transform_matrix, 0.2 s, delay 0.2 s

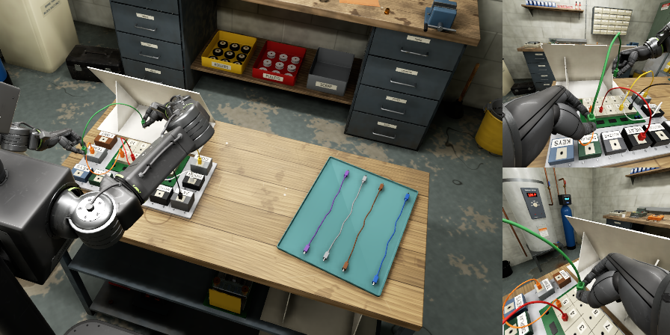R 611 -18 196, -34 58 -74, 87 50 0, 1, tips 13 29 104, 13 49 105, 6 38 53, -9 36 47, -18 35 43. L 441 114 188, 11 -66 -74, -98 -17 0, 1, tips 13 -30 104, 13 -50 105, 5 -38 53, -8 -36 47, -18 -35 43. Base. Camera -357 -635 1214, 65 16 -74, 29 -96 5
right matrix: -0.371 0.865 -0.337 0.611 0.644 0.501 0.578 -0.018 0.669 -0.002 -0.744 0.196; gripper: 0.001; thumb: 0.013 0.029 0.104; index: 0.013 0.049 0.105; middle: 0.006 0.038 0.053; ring: -0.009 0.036 0.047; little: -0.018 0.035 0.043
left matrix: 0.131 -0.985 0.115 0.441 -0.728 -0.174 -0.663 0.114 0.673 0.003 -0.740 0.188; gripper: 0.001; thumb: 0.013 -0.030 0.104; index: 0.013 -0.050 0.105; middle: 0.005 -0.038 0.053; ring: -0.008 -0.036 0.047; little: -0.018 -0.035 0.043
base: 0.000 0.000 0.000

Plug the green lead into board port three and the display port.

right matrix: -0.365 0.870 -0.332 0.615 0.648 0.494 0.580 -0.018 0.669 -0.004 -0.744 0.183; gripper: 0.000; thumb: 0.014 0.040 0.101; index: 0.015 0.038 0.101
left matrix: 0.128 -0.986 0.110 0.440 -0.733 -0.168 -0.659 0.113 0.668 0.004 -0.744 0.176; gripper: 0.000; thumb: 0.014 -0.041 0.101; index: 0.015 -0.038 0.101; ring: -0.009 -0.035 0.047
